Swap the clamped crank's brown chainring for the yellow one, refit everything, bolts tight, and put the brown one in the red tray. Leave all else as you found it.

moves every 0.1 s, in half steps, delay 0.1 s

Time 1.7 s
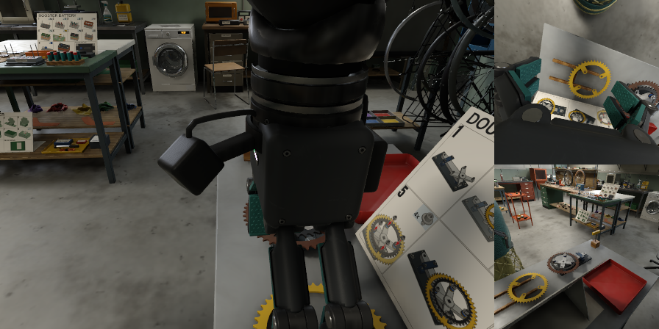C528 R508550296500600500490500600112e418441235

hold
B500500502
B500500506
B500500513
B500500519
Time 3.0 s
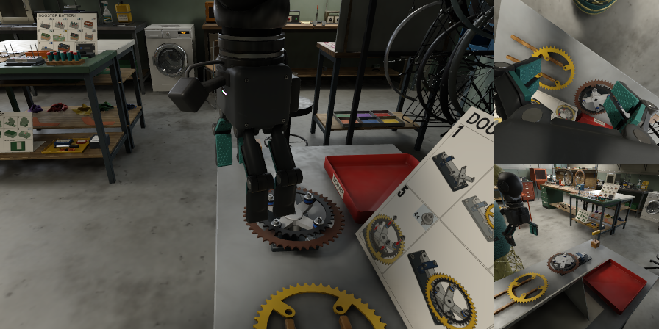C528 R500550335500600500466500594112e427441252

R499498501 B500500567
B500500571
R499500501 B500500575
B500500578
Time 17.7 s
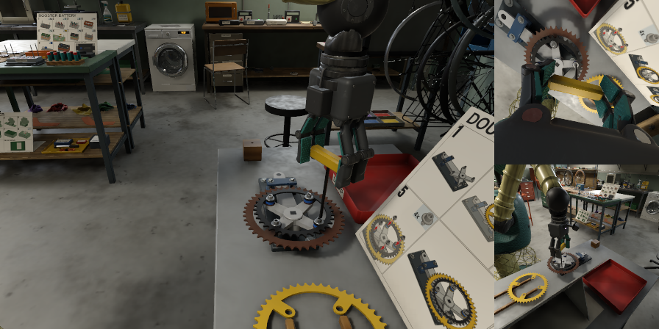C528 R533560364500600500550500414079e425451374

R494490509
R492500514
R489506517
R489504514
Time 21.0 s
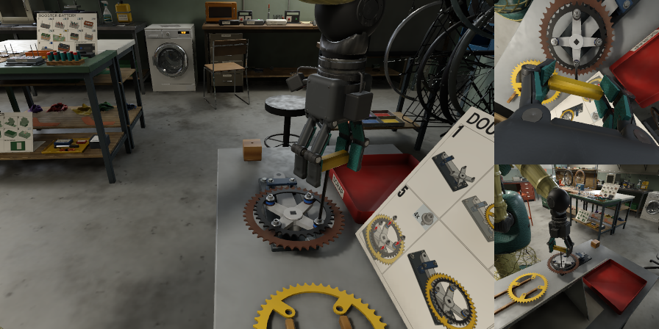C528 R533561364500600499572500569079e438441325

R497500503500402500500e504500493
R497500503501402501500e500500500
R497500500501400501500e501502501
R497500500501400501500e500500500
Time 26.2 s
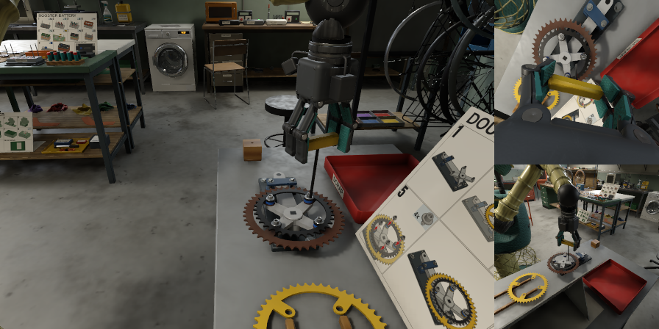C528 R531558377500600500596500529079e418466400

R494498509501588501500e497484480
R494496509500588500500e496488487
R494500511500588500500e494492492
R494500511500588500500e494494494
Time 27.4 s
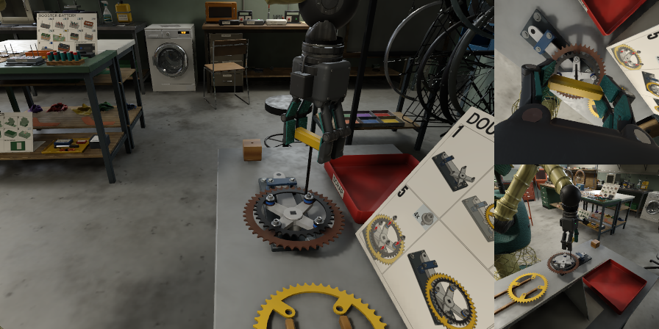C528 R529559381500600500555500417079e417462395

R501500501
R507502510
R513506515500498500500
R511506511
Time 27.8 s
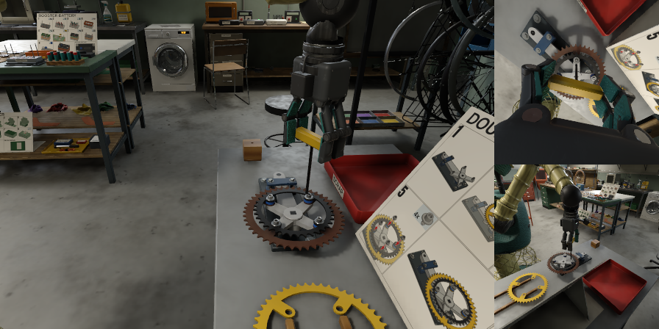C528 R530560382500600500555500416079e418463396

R504504504
R499504499
R497504500
hold
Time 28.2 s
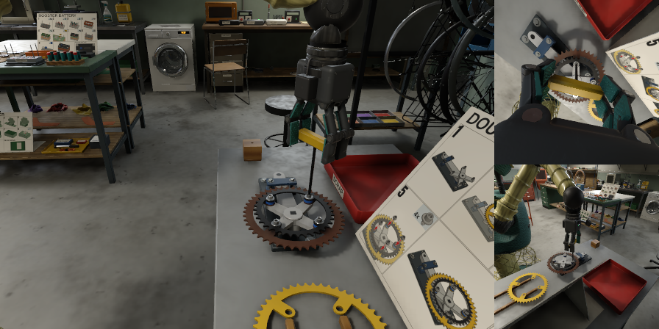C528 R531561383500600500555500417079e419463396

hold
hold
R499498501
hold
hold
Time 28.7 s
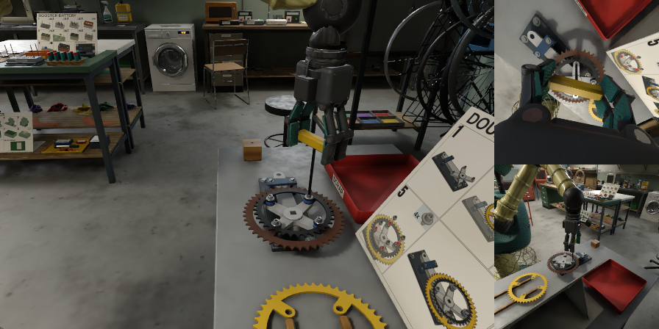C528 R531561383500600500555500417079e419463396

hold
R499500501503472500500
R500500500503440500500
R500500500503416500500
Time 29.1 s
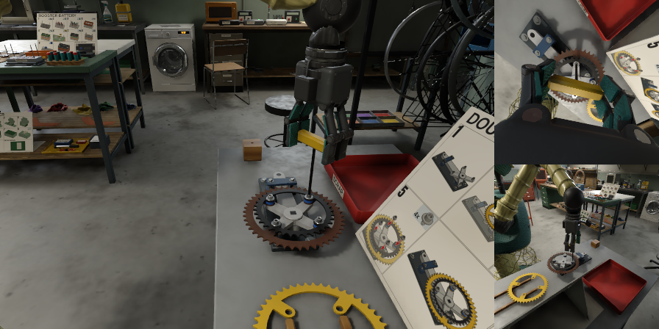C528 R531561383500600499562499422079e419462395

R500500500503398500500
R501500501501390501500
R501500499503390503500
R501500499503390503500
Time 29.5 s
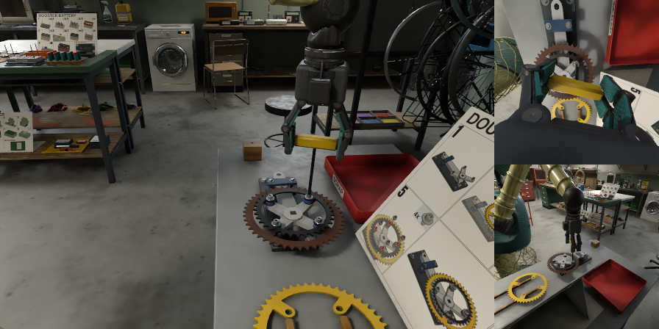C528 R531561383501600499598499483079e422453379

R500500500503392503500
R500500503501392501500
R500500503501390501500e546476394
R499500501503390503500
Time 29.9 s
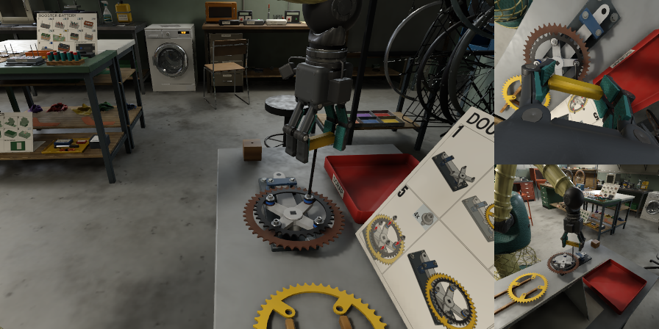C528 R532561383501600499572500570079e432444353

R497500500503390503500
R497500500501392501500e553498389
R497500500501392501500
R497500500503390503500
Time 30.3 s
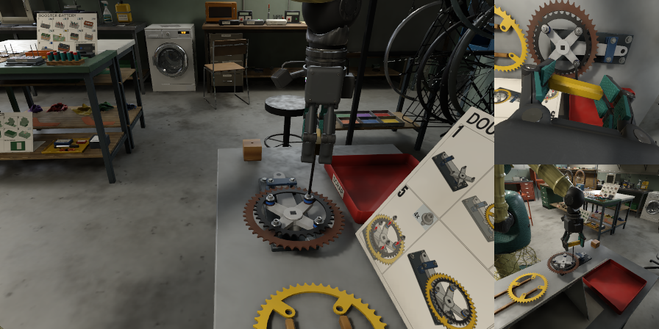C528 R532561384501600499496501600079e442443330

R499500499503392503500
R499500499501396501500e538514442
R497500500500400500500e511504486
R496500501499402499500e499498507
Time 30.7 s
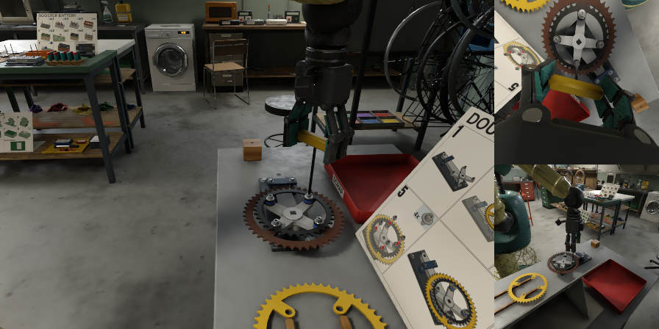C528 R532561384500600501431499572079e450445316

R496500499499400499500e494498511
R497500497500400500500e496500507
R497500500499400501500e500500506
R497500500497400500500e500500508
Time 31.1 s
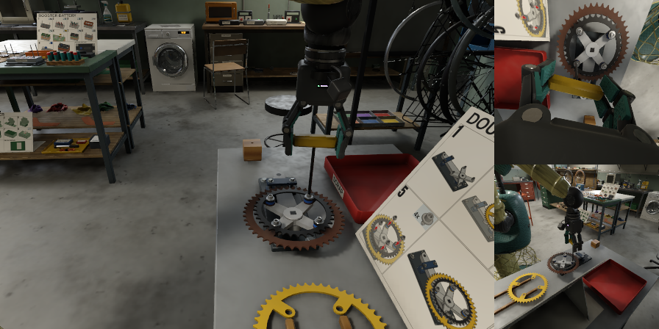C528 R531561383500600502400500495079e450445317

R497500500499400499500e497500509
R499500499500400500500e497500506
R499500499500400500500e499500504
R499500499500404500500e499498501
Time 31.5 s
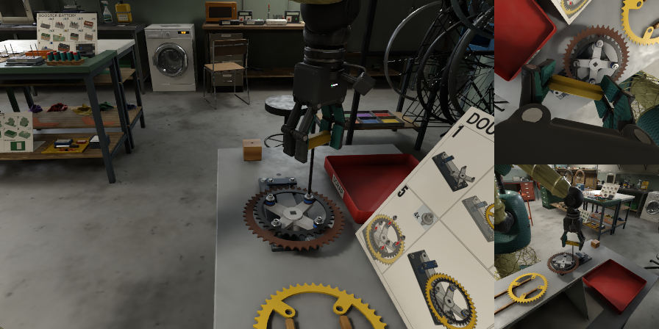C528 R531561383500600501425500434079e449445317

R499500499501420499500e497498503
R500500500501440499500e499500501
R500500500500468500500
R500500503500490500500
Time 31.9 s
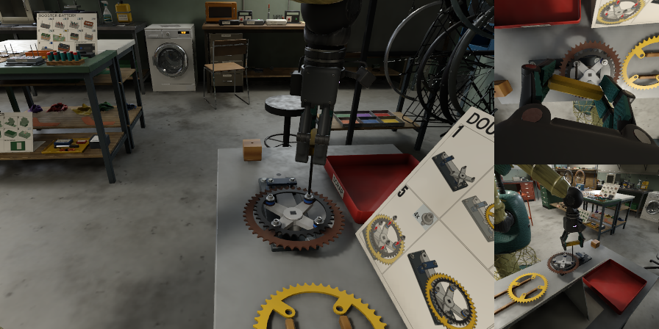C528 R531561383500600500479500402079e449445318

hold
hold
R500500500501512499500
R500500500501522499500
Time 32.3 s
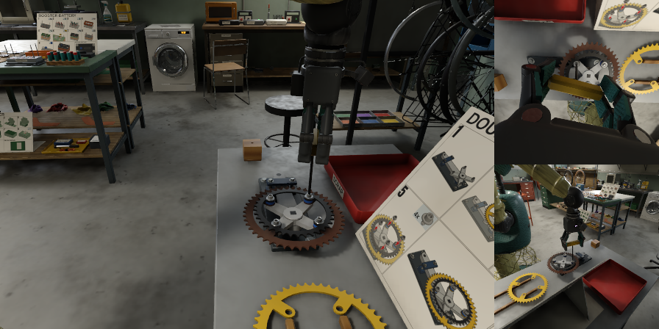C528 R531561383499600500479500402079e449445318

R499494501501516499500
R500488500
R500484500
R499486499500506500500
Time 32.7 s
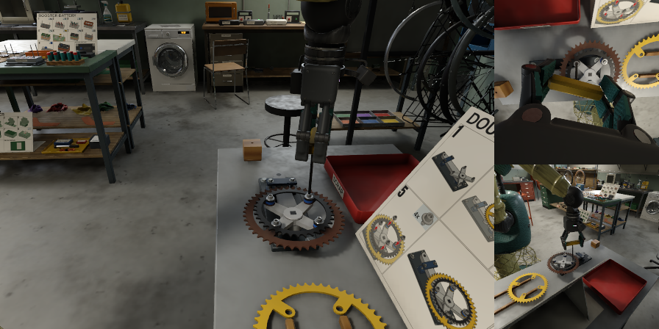C528 R531560383500600501470501405079e447444319

R496492501499540501500
R492496503499576501500e454486575
R489498503499596499500e439486597
R487498502499606499500e439492602
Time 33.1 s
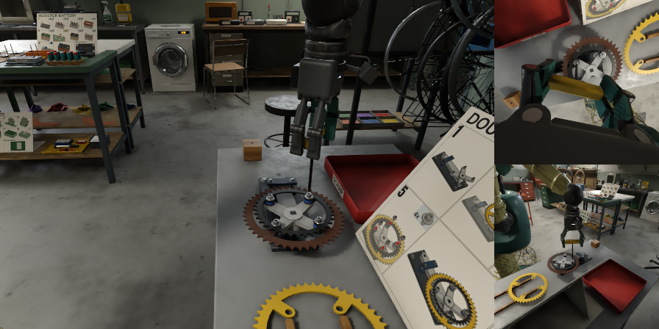C528 R530559383499600501443500418079e441442327

R490498499500610500500e442500605
R490500499500612500500
R489500500499612501500
R490498502499610501500
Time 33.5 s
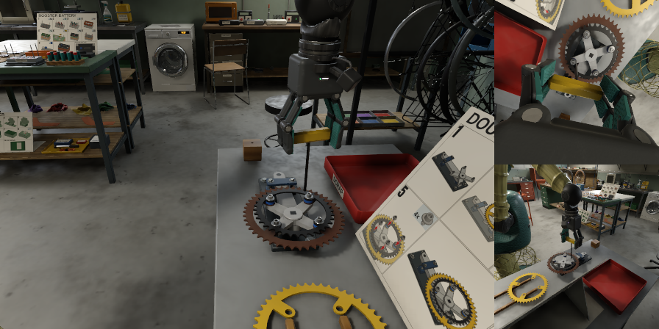C528 R528559383500600501401500487079e428442350

R492498500499610499500e453530605
R491500497499610499500
R489498497500610500500e461542599
R490498496500610500500e467546596
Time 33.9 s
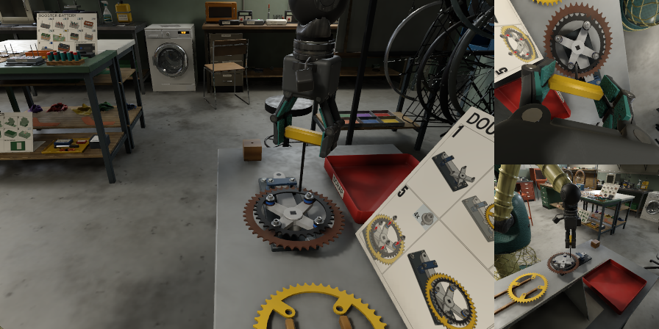C528 R526558383500600500432500573079e416450377

R491500497499602501500e474546584
R491500497499590501500e485528547
R491500494500586500500e492504509
R491500492500586500500e496492490
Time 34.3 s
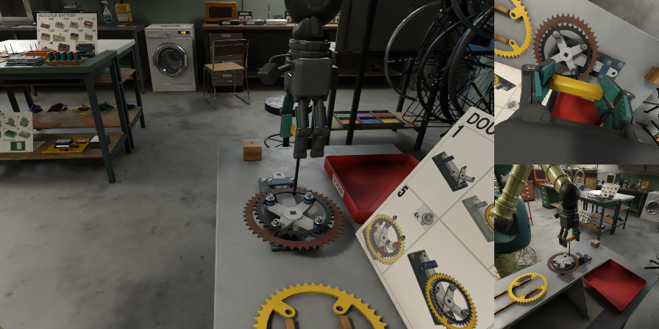C528 R524558383500600500501500600079e412456388

R491500494500586500500e496490487
R490500499500586500500e493490487
R489498497500586500500e491494494
R490498493500586500500e490496496
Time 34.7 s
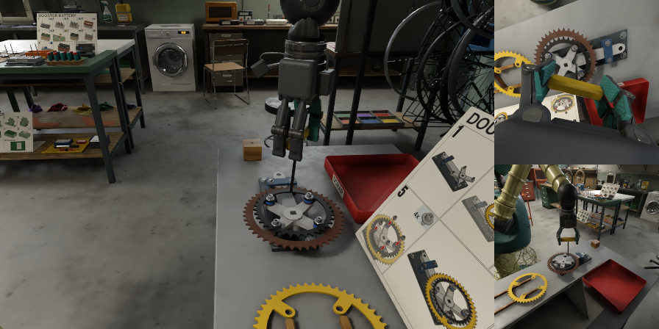C528 R522559382500600500562500579079e411454386

R489498494500586500500e493494490
R489500497500584500500e493492487
R489498497500584500500e491492489
R489498497500586500500e493492490
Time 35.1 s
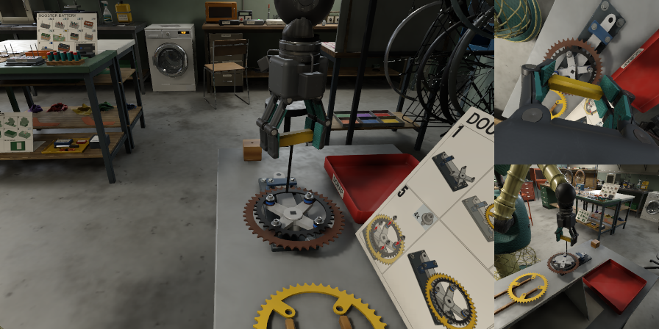C528 R520558380500600500597500525079e409453384

R489498497500586500500e491492492
R489500497500586500500e491492492
R487500499500586500500e491494489
R487502499500582500500e491494489
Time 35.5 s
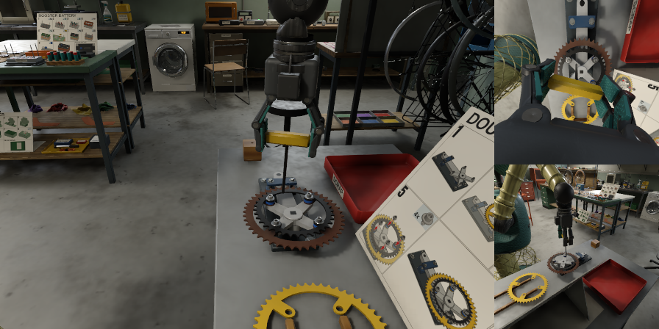C528 R517558380500600500592500460079e407452382

R489504500500576500500e493496493
R492502500500558500500e497494492
R497500500500528500500
R499500499
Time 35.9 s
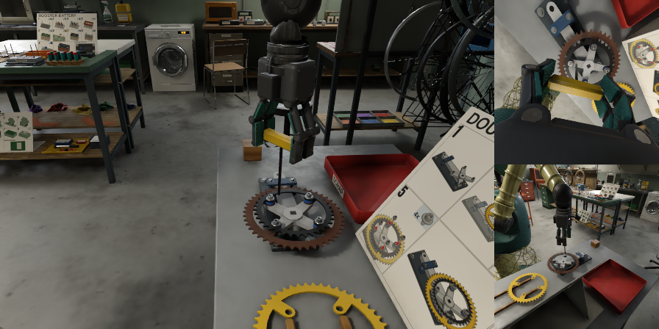C528 R515559380500600500562500421079e406451381

hold
hold
R492500503e496494490
R485502507e491490483
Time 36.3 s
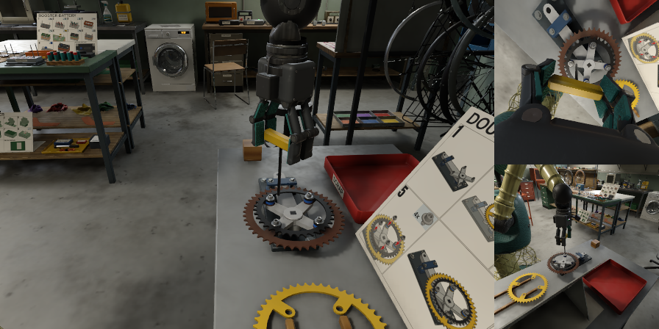C528 R515559380500600500561500421079e406450380

R480504509e487492490
R482504507e486498497
R490502504e492500500
R497502503e499500501
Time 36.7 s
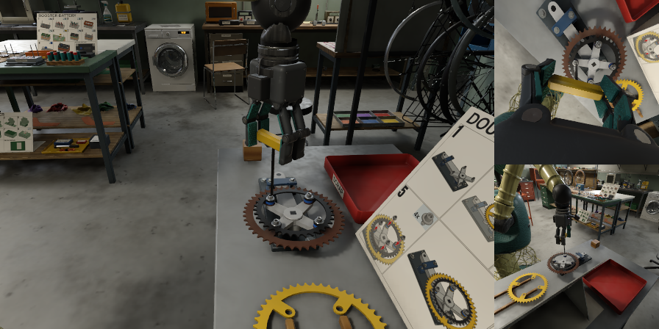C528 R512560381500600500561500421079e403449379

R499504501e501500501
R499506501e501500501
hold
hold
